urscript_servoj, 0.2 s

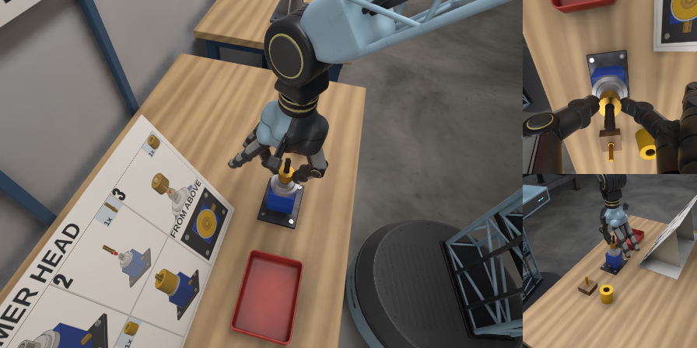R joints -36 42 -51 114 46 46 -19, 654 -26 135, 0 -1 -100, 92 -38 0, 23, tips 0 -25 175, 30 106 171, 0 22 177, -30 103 172. Torso joints 518. Camera 696 322 618, 1 -57 -82, -100 -6 2
servoj([-0.6351, 0.7384, -0.8822, 1.9886, 0.7990, 0.8029, -0.3242])
rq_move(216)
set_thumb([0.000, -0.025, 0.175])
set_index([0.030, 0.106, 0.171])
set_middle([0.000, 0.022, 0.177])
set_ring([-0.030, 0.103, 0.172])
set_torso([0.518])

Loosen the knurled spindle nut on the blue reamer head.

servoj([-0.5597, 0.6867, -0.7764, 1.9871, 0.7048, 0.7602, -0.6832])
rq_move(240)
set_thumb([0.000, -0.001, 0.165])
set_index([0.030, 0.108, 0.170])
set_middle([0.000, -0.014, 0.159])
set_ring([-0.030, 0.096, 0.175])
